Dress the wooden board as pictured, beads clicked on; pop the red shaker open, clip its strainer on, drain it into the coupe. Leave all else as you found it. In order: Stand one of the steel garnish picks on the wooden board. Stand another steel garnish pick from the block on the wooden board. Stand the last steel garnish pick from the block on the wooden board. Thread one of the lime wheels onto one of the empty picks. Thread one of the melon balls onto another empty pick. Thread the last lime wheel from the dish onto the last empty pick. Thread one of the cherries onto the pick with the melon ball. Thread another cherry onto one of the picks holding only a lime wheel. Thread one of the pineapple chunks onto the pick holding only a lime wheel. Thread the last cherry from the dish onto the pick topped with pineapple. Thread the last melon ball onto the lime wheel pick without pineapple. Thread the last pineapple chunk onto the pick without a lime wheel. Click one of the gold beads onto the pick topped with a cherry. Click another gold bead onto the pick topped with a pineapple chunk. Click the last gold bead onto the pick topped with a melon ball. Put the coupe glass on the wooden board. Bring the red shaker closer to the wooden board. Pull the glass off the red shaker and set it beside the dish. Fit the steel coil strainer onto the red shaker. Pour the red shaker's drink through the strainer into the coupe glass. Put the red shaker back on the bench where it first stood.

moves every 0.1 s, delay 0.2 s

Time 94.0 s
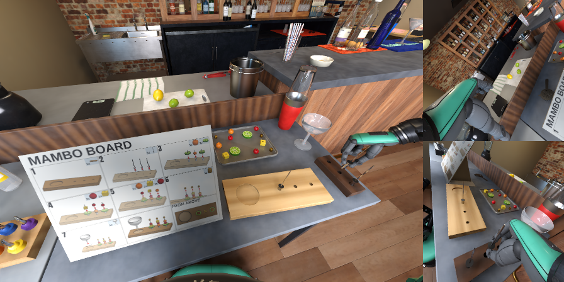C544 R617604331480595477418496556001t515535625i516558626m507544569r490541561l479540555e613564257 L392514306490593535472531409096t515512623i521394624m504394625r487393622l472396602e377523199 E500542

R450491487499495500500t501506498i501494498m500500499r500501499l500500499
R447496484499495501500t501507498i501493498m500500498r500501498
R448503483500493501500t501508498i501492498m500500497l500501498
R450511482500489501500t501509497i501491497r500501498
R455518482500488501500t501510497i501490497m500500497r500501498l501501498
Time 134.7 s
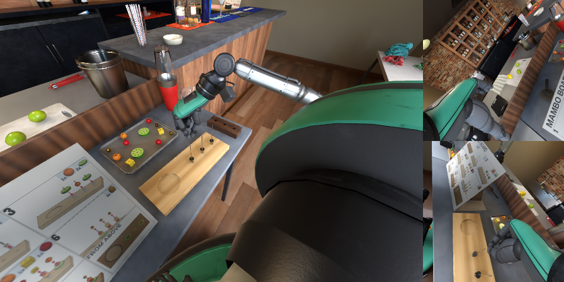C547 R483585334501600494402500482000t515541624i517551625m506543572r490540564l479539557e584554320 L368513215468593519541531414096t515512623i521394624m504394625r487393622l472396602e429522126 E457546

Rm500500497r500500497
Rm500500497r500500497l500500498
R499494501t501507497i501492497r500500499
R497486502t500493500i499508501m500500502r500500502l500500501
R491482507500501499500t500477501i498524501m500500506l500500503
R483486513500503500500t500472501i498527501m500500506r499501505l500499503
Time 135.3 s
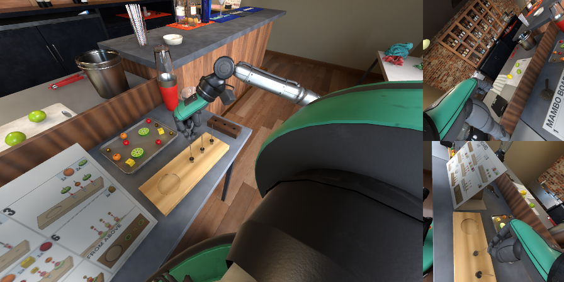C547 R483585334501600493402500482000t515541624i517551625m506544567r490540560l479539553e584555320 L368513215468593519541531414096t515512623i521394624m504394625r487393622l472396602e429522126 E457546

R474494520500504500500t500478500i499522499m500500504l500500502
R465505526500504500500t500489499i500512499m500500502l500500502
R458512529500504500500r500500502
R456516530500505500500l500500502
R456516531501506501500
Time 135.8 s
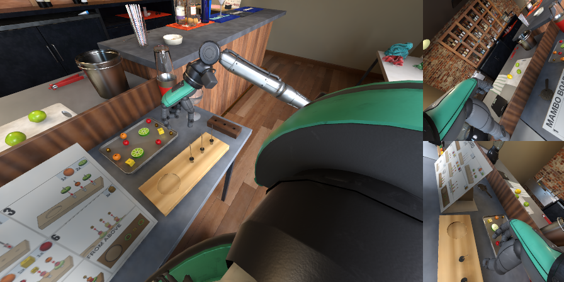C547 R472581342502600493401501486034t515513625i515580626m506543574r490541565l479539557e570560327 L368513215468593519541531414096t515512623i521394624m504394625r487393622l472396602e429522126 E457546

R456516531501506501500
R456517532501505501500
R456517532501505501500
R456518532501506501500
R457518531501506501500
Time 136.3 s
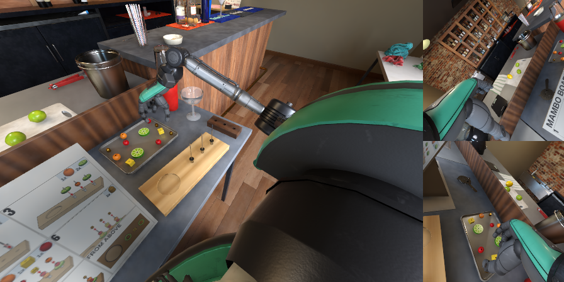C547 R449589359502600492400501495036t515511624i515582626m506543574r490541566l478539559e543567332 L368513215468593519541531414096t515512623i521394624m504394625r487393622l472396602e429522126 E457546

R462522528501505500500
R470527522501504501500
R480529515501503501500
R490526509
R497518504501502501500
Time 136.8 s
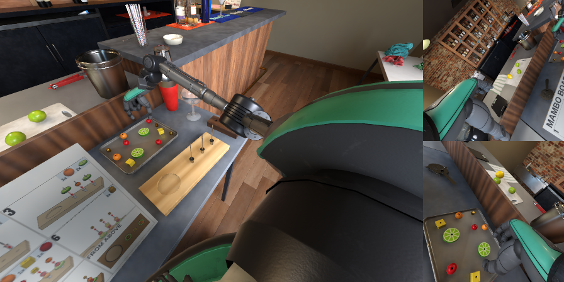C547 R428599373501600492400502503036t515511624i515582626m506543574r490541566l478539559e519564331 L368513215468593519541531414096t515512623i521394624m504394625r487393622l472396602e429522126 E457546

R501510501
hold
hold
hold
R499510501
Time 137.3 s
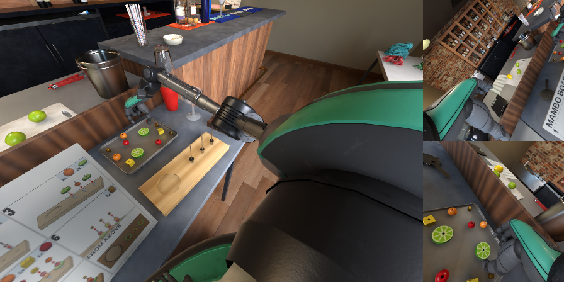C547 R425607376501600493400501506036t515511624i515582626m506543574r490541566l478539559e515564330 L368513215468593519541531414096t515512623i521394624m504394625r487393622l472396602e429522126 E457546

R499520501
R499526500
R500527501
R500523500
R500516500
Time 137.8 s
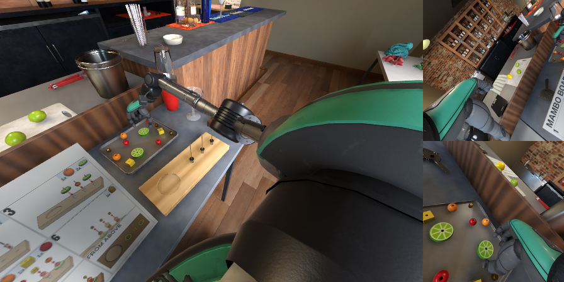C547 R424614376501600493400501506036t515511624i515582626m506543574r490541566l478539559e513566328 L368513215468593519541531414096t515512623i521394624m504394625r487393622l472396602e429522126 E457546

R500508500
hold
hold
hold
R500502501
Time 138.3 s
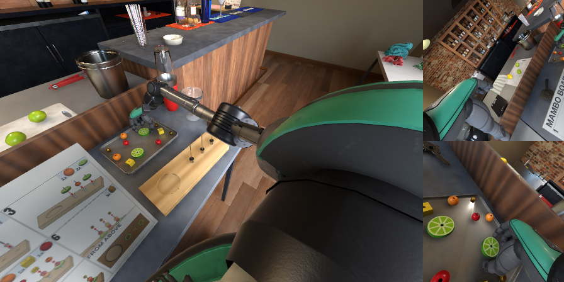C547 R424621376500600493400500506036t515511624i515582626m506543574r490541566l478539559e512567327 L367513215468593519541531414096t515512623i521394624m504394625r487393622l472396602e429522126 E457546

hold
R500501500
hold
Ri499502500
hold
Rt500503500i500498500
Rt500505500i500495500
Rt500505500
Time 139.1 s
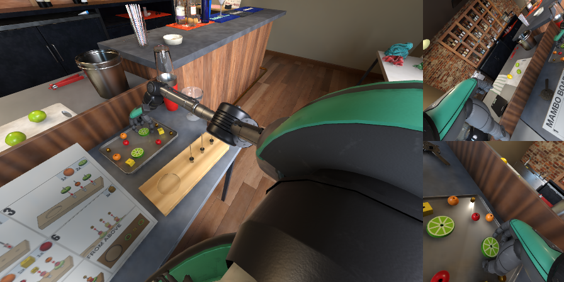C547 R424621376500600493400500506036t515511624i515582626m506543574r490541566l478539559e512567327 L368513215468593519541531414096t515512623i521394624m504394625r487393622l472396602e429522126 E457546

Rt500504500i500495500
Rt500504500i500495500
Rt500504500i500495500
Rt500504500i500494500
Rt500501500i500497500
Rt500505499i501493499m500500499r500500499
Rt501509498i502489498m500500497r500500497l501501497
hold
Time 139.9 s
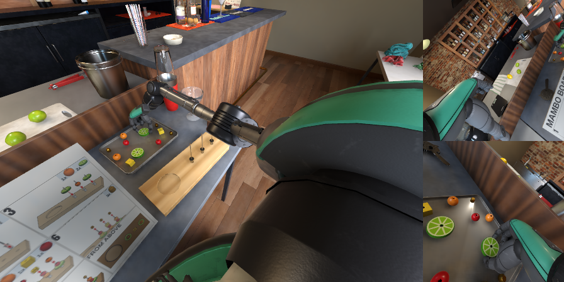C547 R424621376500600493400500506027t515518625i514577626m506543574r490541566l478539559e512567327 L368513215468593519541531414096t515512623i521394624m504394625r487393622l472396602e429522126 E457546

Rt501510498i501489498m500500497r500500497
Rm500500497r500500497l501501498
Rm500500497l500500498
Rm500500497r500500497l500500498
Rm500500497r500500497l500500498
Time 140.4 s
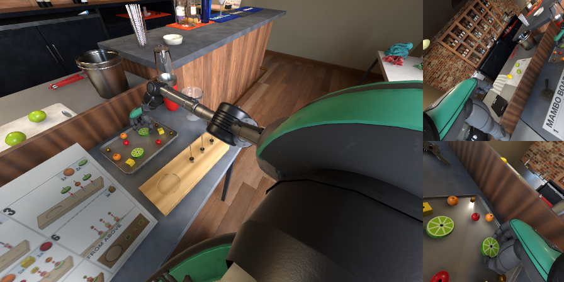C547 R424621376500600493400500506025t515519624i515575625m506544569r490541562l479540555e512567327 L368513215468593519541531414096t515512623i521394624m504394625r487393622l472396602e429522126 E457546

R500495500
R500490500t501510499m500500497r500501497l500501498
R500486501
R501488500
R500492500m500501498r500501499l500501499
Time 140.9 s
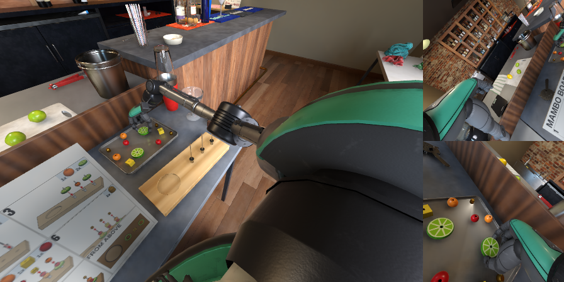C547 R424618376500600493400501506025t515519624i515575625m506544565r490541558l478541552e512567327 L368513215468593519541531414096t515512623i521394624m504394625r487393622l472396602e429522126 E457546

hold
R500499500
Rr500501499
R501498500
R501490499500499500500
R503480498
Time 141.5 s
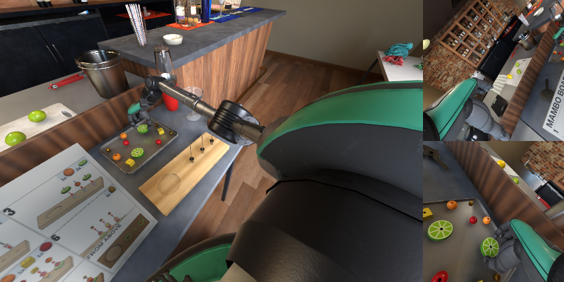C547 R424616376500600493400501506026t515519624i515575625m506545563r490542556l478542551e513566328 L368513215468593519541531414096t515512623i521394624m504394625r487393622l472396602e429522126 E457546

R509470494500499500500
R517466488500498500500
R528468481500496500500e538504508
R536473475500495500500e546505507
R541477471499495499500
